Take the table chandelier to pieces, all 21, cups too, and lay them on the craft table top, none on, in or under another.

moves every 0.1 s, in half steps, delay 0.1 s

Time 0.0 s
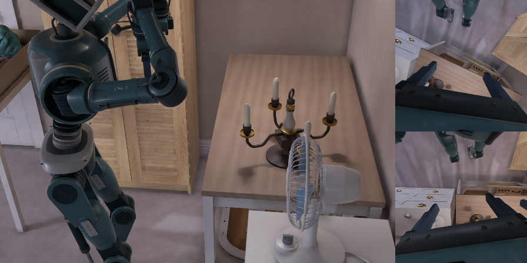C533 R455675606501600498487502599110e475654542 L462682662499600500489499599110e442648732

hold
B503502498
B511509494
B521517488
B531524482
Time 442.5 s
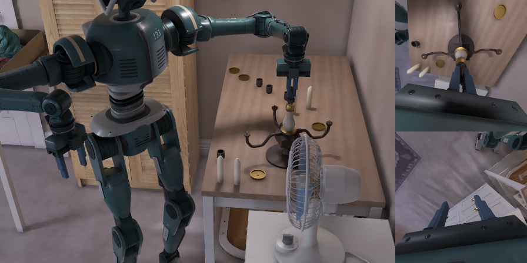C533 R404718539506600493557502582060e330668568 L573714635501600501600499508007e557676707

L500500500500398500500e501494502
L500500500500398500500
L501498502498398501500
L500500500498396501500
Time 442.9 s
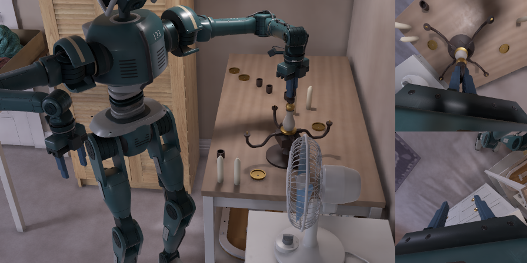C533 R404718539506600493557502582060e330668567 L573714635500600501567499575007e557676707

L500500500500398500500
L499498498500398500500
L500498500500396500500
L500500500500396500500
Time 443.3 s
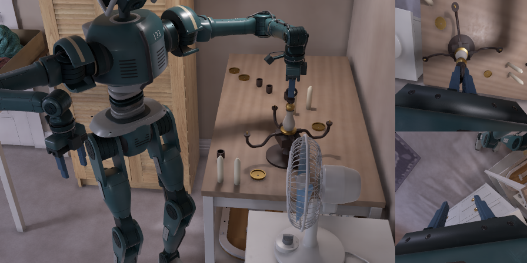C533 R404718539506600493557502582060e330668567 L574714634500600500498500600007e557676706

L500502500500398500500
L500500500500406500500e500496500
L500498500500418500500e500494500
L500498500500438500500
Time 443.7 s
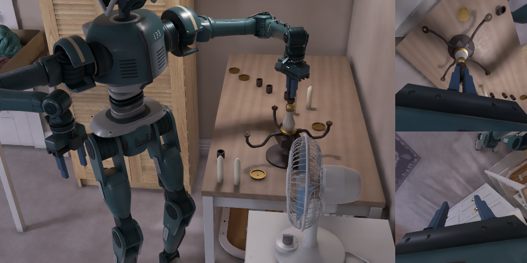C533 R404718539506600493557503582060e330668568 L575714635499600500433499574008e557676706

L500500500500460500500
L500500500498480501500
hold
L500500500500498500500
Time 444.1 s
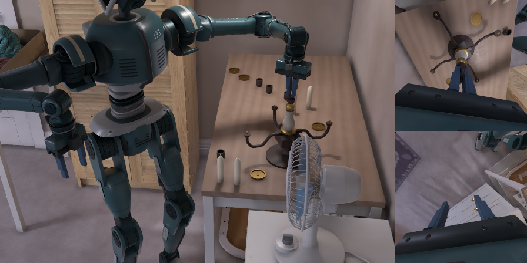C533 R404718539506600493557502582060e330668568 L575714635499600500416499554007e557676707

hold
hold
L500496500
L500494500
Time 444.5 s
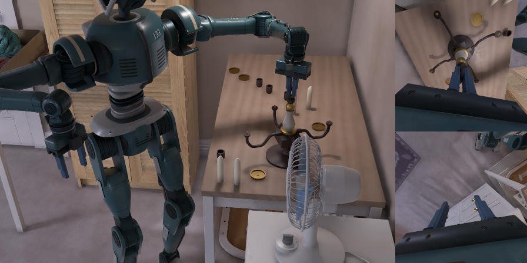C533 R404718539506600493557502582060e330668568 L575714635499600500416499554007e557676706

L500494500
L500496500
hold
L500498500
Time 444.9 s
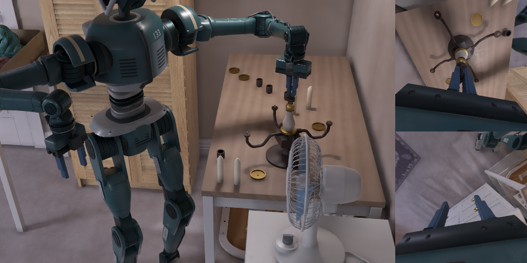C533 R404718539506600493557502582060e330668568 L575713635499600500416499554007e557676706

hold
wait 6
L500486500
L500474500
L500468500
